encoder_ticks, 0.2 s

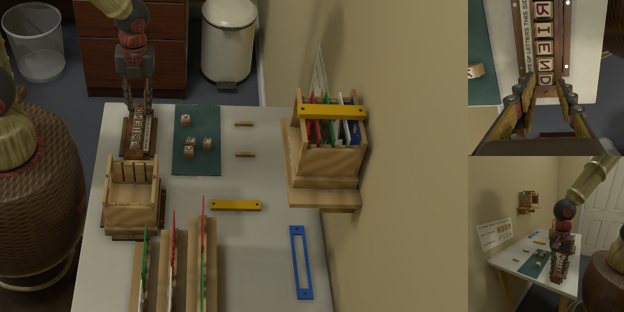R joints -36 -15 40 119 0 36 117, 316 206 857, 0 0 -100, -99 -15 0, 31. Torso joints 112. Camera 628 -911 1979, -3 66 -75, 99 12 6
1641,1873,2501,3407,2048,2455,3382,31,112

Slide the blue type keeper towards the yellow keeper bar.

1642,1866,2492,3408,2048,2469,3380,31,112
